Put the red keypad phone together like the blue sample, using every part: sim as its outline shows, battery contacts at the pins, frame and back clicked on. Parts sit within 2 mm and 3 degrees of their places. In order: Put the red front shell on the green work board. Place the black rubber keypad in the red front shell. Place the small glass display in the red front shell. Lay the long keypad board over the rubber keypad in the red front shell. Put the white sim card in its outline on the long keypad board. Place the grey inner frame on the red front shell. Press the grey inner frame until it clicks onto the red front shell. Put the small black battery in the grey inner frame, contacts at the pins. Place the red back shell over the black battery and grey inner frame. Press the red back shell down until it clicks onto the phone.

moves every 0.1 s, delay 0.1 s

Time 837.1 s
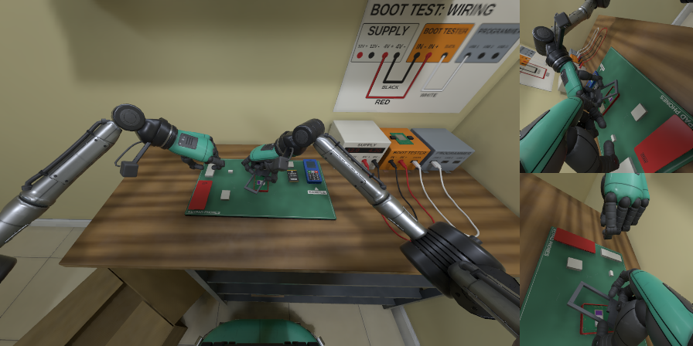C546 R499603349494600500408494539024t516519607i516574608m506544567r490541560l478540554e578581281 L461592345504594534400502504011t518471607i517435608m506457574r490460566l478461559e392571267 E500536

R502503512500481501500
R501503512500481501500
R501504511501481501500
R501507510501484501500
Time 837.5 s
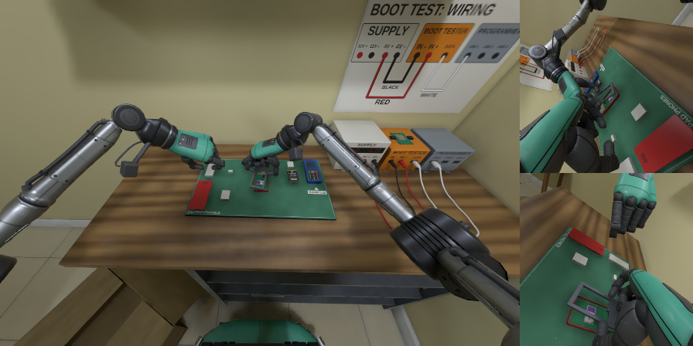C546 R500605354492600499401493512024t516519607i516574608m506544567r490541560l478540554e573577286 L461592345504594534400502504011t518471607i517435608m506457574r490460566l478461559e392571267 E500536

R501510509501489501500
R501509506501494500500
R501505503
hold
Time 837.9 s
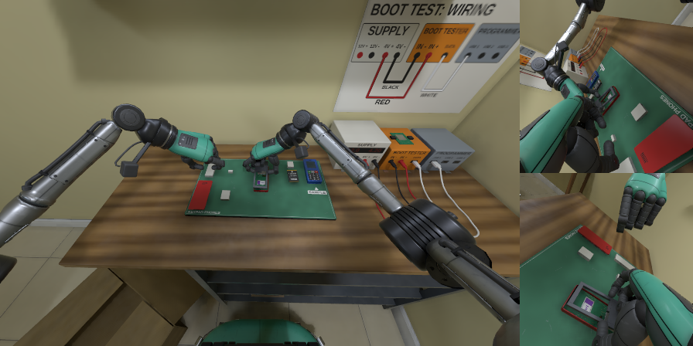C546 R500608356492600499400492504024t516519607i516574608m506544567r490541560l478540554e570576288 L461592345504594534400502504011t518471607i517435608m506457574r490460566l478461559e392571267 E500536

hold
hold
R500501499500499500500
R500502499
R500502499
